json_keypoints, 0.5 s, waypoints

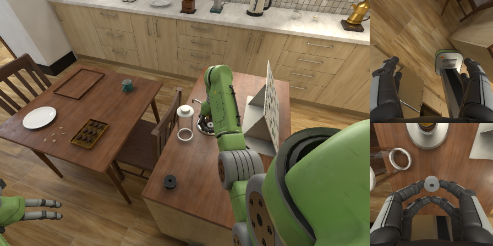R 486 -365 175, -4 4 -100, -67 -74 0, 24, tips 19 -19 147, 18 21 147, -18 6 143, -18 -7 143. L 416 307 201, 0 0 -100, 0 -100 0, 126, tips 18 74 147, 18 -74 147, -18 -74 147, -18 74 147. Base. Head -28 50. Camera 101 -37 797, 57 -30 -77, -47 -88 0
{"right": {"points": [491.2, -369.4, 295.2, 500.9, -348.4, 175.4, 471.1, -381.0, 175.4], "thumb": [18.7, -18.8, 147.2], "index": [18.4, 21.3, 147.1], "middle": [-18.4, 5.9, 143.1], "ring": [-18.4, -7.2, 143.4]}, "left": {"points": [416.2, 306.9, 321.4, 415.9, 234.1, 201.3, 416.0, 380.2, 201.5], "thumb": [18.4, 74.0, 146.6], "index": [18.4, -74.1, 146.5], "middle": [-18.4, -74.1, 146.5], "ring": [-18.4, 74.1, 146.5]}, "base": [0.0, 0.0, 0.000], "head": [-0.489, 0.871]}

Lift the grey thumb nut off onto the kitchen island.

{"right": {"points": [457.9, -315.1, 194.5, 462.3, -298.3, 74.8, 440.8, -318.7, 74.9], "thumb": [18.6, -6.8, 143.1], "index": [19.4, 5.1, 141.9], "middle": [-18.4, 2.5, 141.6], "ring": [-18.4, -3.9, 142.1]}, "left": {"points": [416.0, 307.3, 321.4, 415.8, 234.3, 201.3, 415.9, 380.4, 201.4]}, "base": [0.1, 0.0, 0.000], "head": [-0.487, 0.871]}
